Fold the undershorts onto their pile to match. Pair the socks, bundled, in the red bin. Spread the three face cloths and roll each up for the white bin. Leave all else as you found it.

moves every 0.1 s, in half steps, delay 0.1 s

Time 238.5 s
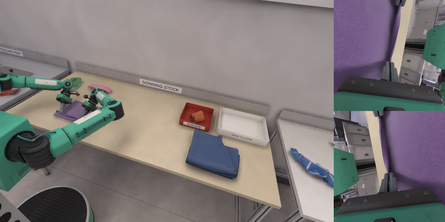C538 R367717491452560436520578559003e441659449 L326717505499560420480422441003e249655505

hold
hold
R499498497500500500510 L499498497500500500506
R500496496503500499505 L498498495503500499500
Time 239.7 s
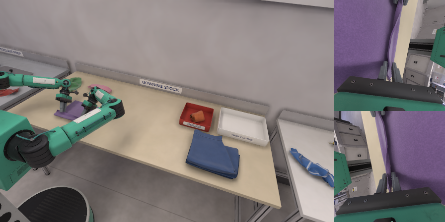C538 R368717493455569444523570568014e442655448 L327717507501569428477430432014e247652504

R506500513515500495500 L506498513515500495500
R502492507522500491500 L502494507522500493500
R499486502529500490500 L502488501531498490500e472470494
R499478497534502489500 L501478496535498487500e464458489
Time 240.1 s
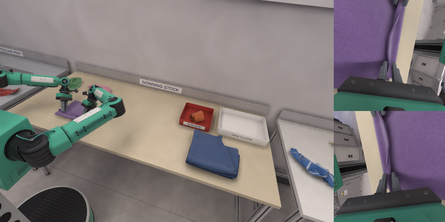C538 R369716496458578454526559577014e443651447 L328717510505578438474441424014e245650504

R498472495536502490500 L500472494535500487500e464458487
R496472494534500489500 L500474494534500489500e464466487
R496478494534500489500 L500478494534500489500
R495488490529500490500 L496486488529500490500
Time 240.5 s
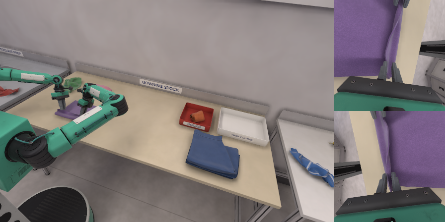C538 R368711496465591476530535589014e449643442 L328712509512591460470465411014e237641501

R495492485527500491500 L495492483527500491500
R492494480527500491500e511470483 L492496480527500491500
R493496474526500493500e509468482 L490498475526500493500
R490496469524500492500e511472481 L490496471524500492500
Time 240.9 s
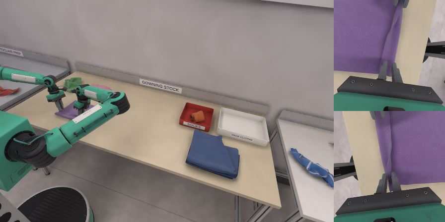C538 R367710492472596495532514594014e452636438 L327711506519596479468486406014e229636498

R491498467522500491500e508474484 L490496469522500491500
R493498478515500495500e503486492 L494498481515500495500
L496500492
hold
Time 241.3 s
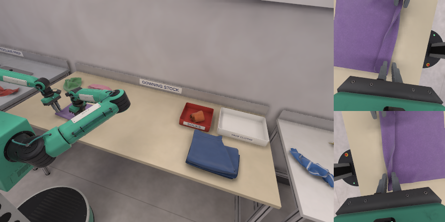C538 R365710487476597508532500595014e453631434 L325710501523597492467500405014e223633495

L501498498
hold
R499498497500500500505
R501502503
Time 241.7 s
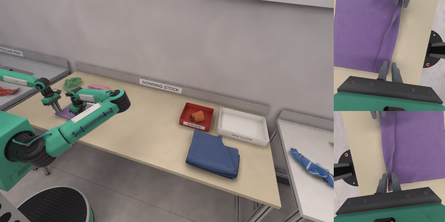C538 R365710488476597508532500595014e453631434 L325710501523597492467500405014e223633495

R504506508500500500505
R505508510
R504508512500500500506
R506508513
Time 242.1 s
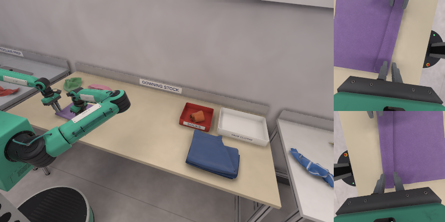C538 R366711490476597508532500595030e453632435 L325710501523597492467500405014e223633495

R506508513
R506508513
R505510515
R505512517
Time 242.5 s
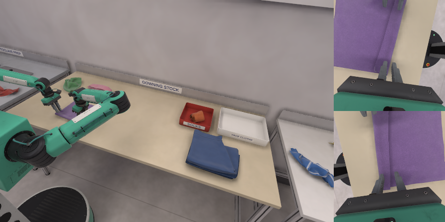C538 R367713493476597508532500595030e453634436 L325710501523597492467500405014e223633495

R505512517500500500504
R506512517
R507510515
R507506515
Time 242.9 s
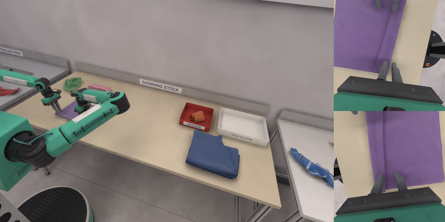C538 R368716497476597507532501595034e452636437 L325710501523597492467500405014e223633495

R505504515
R505502515
R503502514
R504500512
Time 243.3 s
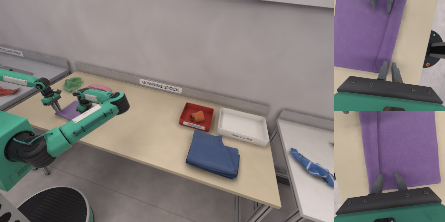C538 R370718500476597507532501595034e451637438 L325710501523597492467500405014e223633495

R503498510
R502488505
R502476501503500499496
R502460501e500480496
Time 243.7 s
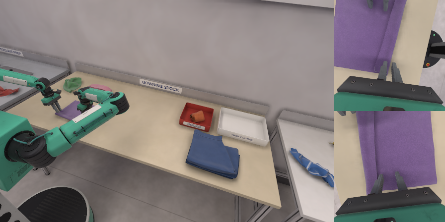C538 R370716503476597508532500595034e451638439 L325711501523597492467500405014e223633495

R501454498500500500500e497478497
R501468498e496484499
hold
hold
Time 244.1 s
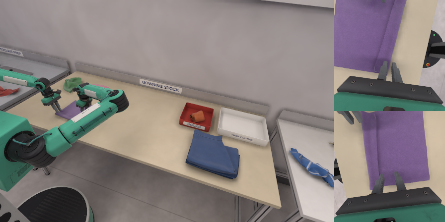C538 R371709503477597508532500595030e451633438 L325710501523597492467500405014e223633495

R501498498
hold
hold
R499498497
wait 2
R492500480503500499508 L501500503503500499515
R487502461504500500517 L504502508505500498528
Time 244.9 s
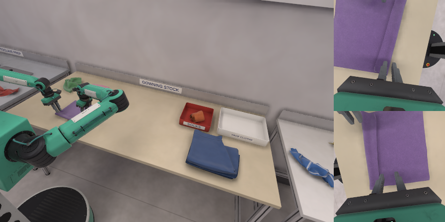C538 R370709502477597508532500595030e451633437 L325710502523597492467500405014e223633495

R484502451504500500500 L504502508
R486504450504500500509 L504502508504500500514
R486504452503500497500 L505502510505500498500
R485506454503500497500 L505504510505498498500
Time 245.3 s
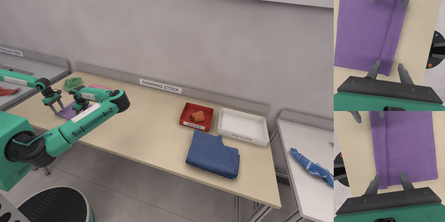C538 R367710494477597511532497595056e453632435 L326711503524597495467503406056e223633495

R490512471 L502510505
R496518488 L500518500
R499524497 L501522498
R500524500 L501524498
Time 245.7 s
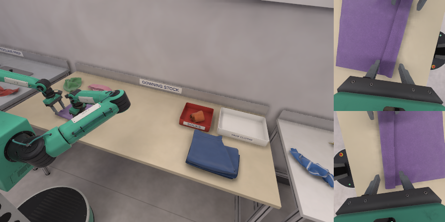C538 R365714488478597513532495595056e453632435 L327714505525597497468505405056e224635496

R501524498e497512508 L501522498
R501520498e498508506 L499520497
R499512497e499506504 L499514497
Re499504502
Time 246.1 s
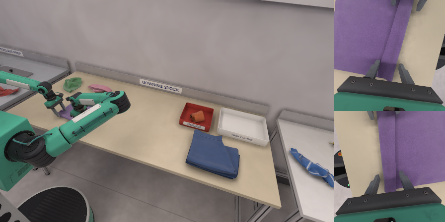C538 R365718488478597512532495595056e453634436 L327719505525597497468505405056e224637497

hold
R501498498
hold
R501504498 L500502500
R501508498 L500506500
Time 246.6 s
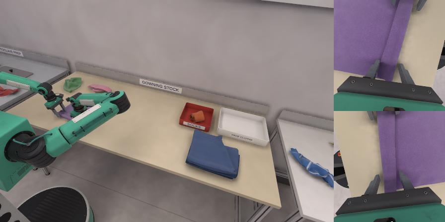C538 R365719488478597512532495595056e453634436 L327720505525597497468505405056e224638497

R500510500 L501510498e509500503
R500508500500502500495 L501510498500500500496
R500504500 L500504500
R499500502499500502496 L499500502497500501495
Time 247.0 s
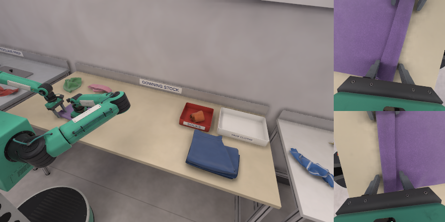C538 R366721488478597512532495595051e452635437 L327722505525597497468505405052e225638497

R501498503 L501498503
R503498503497500501495 L503500503497502501495
R503498503496500500500 L503500503497500501500
R500498504497500501495 L501500503497500501496
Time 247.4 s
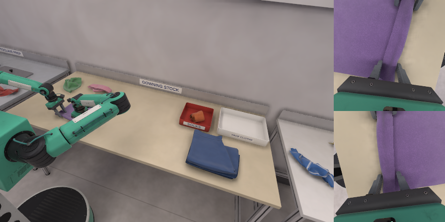C538 R366721489477597511532496595042e453636437 L327722506525597495468504405041e226638497

R500498504497500501500 L500498504497500501500
R503498503497500501496 L501498503497500501495
R503498503 L503500503497500501500
R501498503497500501500 L503500503497500501500
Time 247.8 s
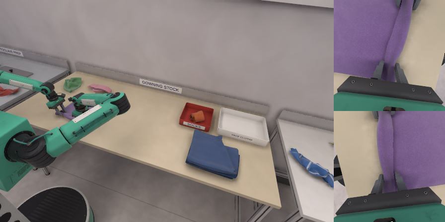C538 R366721490477597509532499595033e453637437 L327722507524597494468502405032e227638498

hold
hold
hold
R500496500493500502497 L500498500490500503497
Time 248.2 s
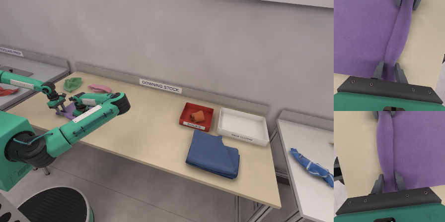C538 R366721491476597508532500595033e452637437 L328722508523597492468500405032e227639498

R501496503483500505493 L499496502481500506494
R502496505478500507500 L501496503478500507500
R503496503478500509497 L501496503478500507497
R501494503480500508500 L501494503480500508500
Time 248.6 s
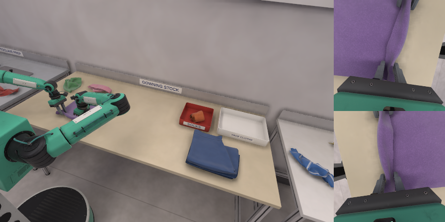C538 R367721491473596498532511594026e452639438 L328721508520596482468489406026e229640499

R501494503483500506506 L503494503483500506506
R504492508495500502500 L504494508496500500500
R505492515508500496505 L504492512508500496505
R505492517517500494500 L505492515517500495500
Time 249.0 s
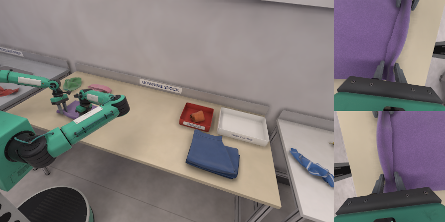C538 R367720493469594488531522592029e451642439 L328720510517594472469478408029e233642500

R505492515517500494506e496482500 L505492517519500494506
R506492517517500494500 L506492517517500494500
R507494515517500495500 L505492515515500495500
R503496510511500498500 L504494508510500497500
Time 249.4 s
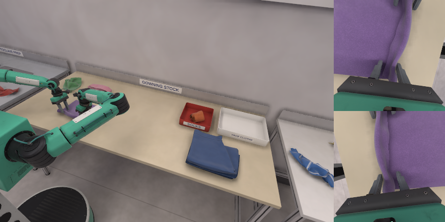C538 R368718497474596499532510594040e451638439 L329719513521596483468490406041e231640500

R501496503 L502496501505500498500
hold
hold
R501498498
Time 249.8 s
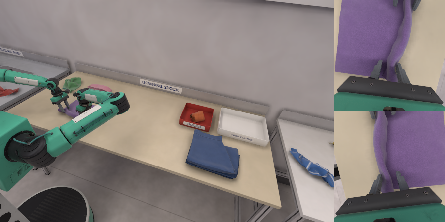C538 R369718498475597504532505595040e451637438 L330718515522597488468495406041e231639499

hold
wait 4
R502498505503500499503 L502498505502500501503
R504496512503500497506 L504496512504500500506
R505496517505500498500 L505496515e512492502
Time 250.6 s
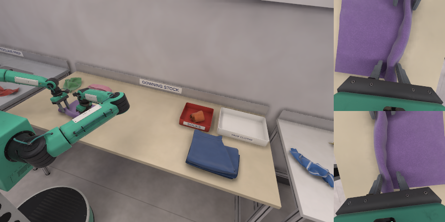C538 R369718499475597504532504595043e451637438 L330718515522597488468496405043e231639499

R505496517504500500504 L505496515505500498504e510494502
R507496515504500500500 L505496515
R507496515 L505496515504500500500
R505496515503500499500 L504496512503500499500
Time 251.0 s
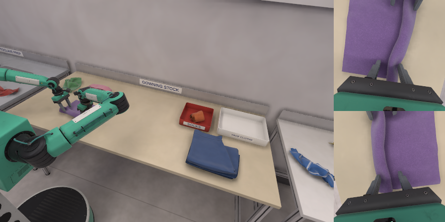C538 R370717502476597507532501595050e451637439 L331718519523597491468499405051e232638499

R506498513 L504498512
R504498512 L504498512
R503498514 L507498511
R505498515 L507498511
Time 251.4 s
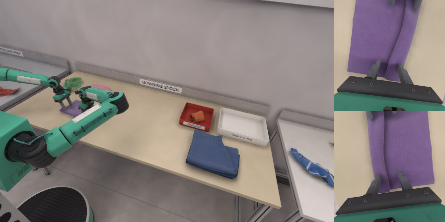C538 R372717506476597508532500595050e450638440 L332718522524597492468500405051e233639500

R506500513 L504498512
R504500512 L502498511
R505500510 L503500510
R505500510 L503500510
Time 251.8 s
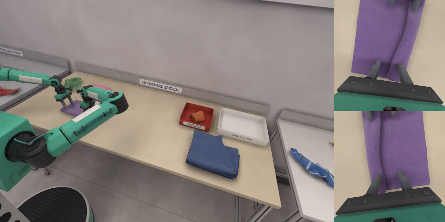C538 R373717509476597508532500595050e449639441 L333718525524597492467500405051e235639500

R505500510 L504500508
R502500511 L505500508
R503502510 L504502508
R502500505 L502500505
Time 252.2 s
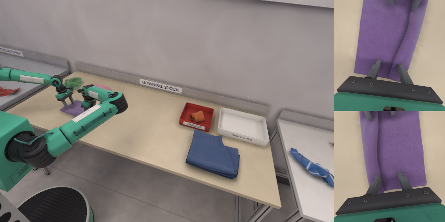C538 R374717512476597508532500595050e448639442 L334718527524597492467500405051e236640501

R502498501e497498503
Re497496503
hold
hold
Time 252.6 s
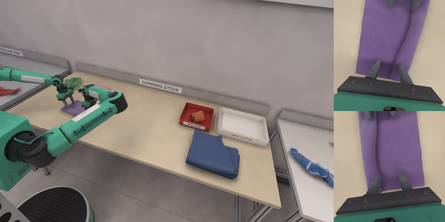C538 R374718513476597508532500595050e448639442 L335718528524597492467500405051e237640501

R497482497501500503495 L501480496501500498494
R493464495502500505490 L505464493500500496490
R491462495502500505500 L504462489498500495500
R490470492502500505492 L503472486498500495491
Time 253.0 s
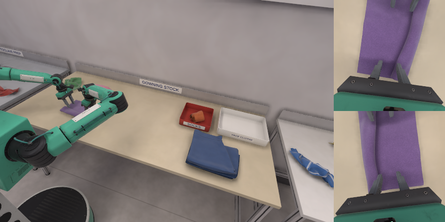C538 R373714513475596509532500595040e449638441 L335715528525596492468501405041e236639501

R487482489502500505500 L502482484498500495500
R485492482502500505492 L499490478498500495492
R483496472502500505500 L495496466498500493500
R480496463502500507492 L493498457498500493492
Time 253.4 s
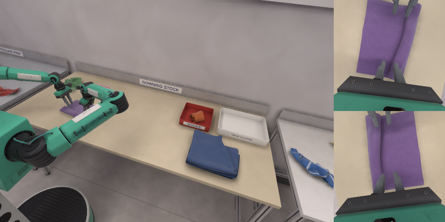C538 R371710510471595510532500595024e450637439 L335711524529595490468500405024e233638500

R477496453502500507500 L492498448498500495500
R478498451e511496487 L492496448498500495500e477496492
R487498467501500503500e505494493 L494498466
R494498487 L497498486
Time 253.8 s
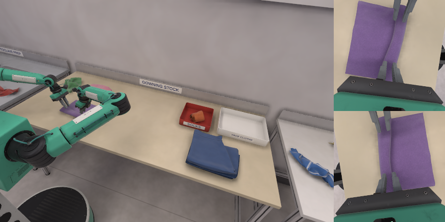C538 R366710502467594512532500595016e453636436 L334711514533594489468500405016e227638498

L501500496500500500500
hold
R499498497500500500520 L499498497500500500520
R500502496502500501500 L498502499503500499500
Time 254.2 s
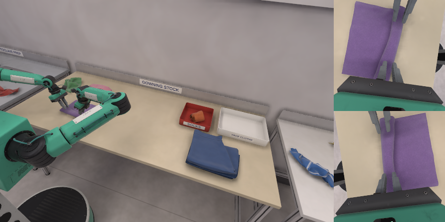C538 R366710500467594512532500595016e453636436 L334711513533594489468500405016e227638498

R500506496503500499534 L500506500503500499537
R500510496503500499500 L502510501503500499500
R499512497504500500500 L502510501504500500500
R499518497504500500500 L500518500504500500500
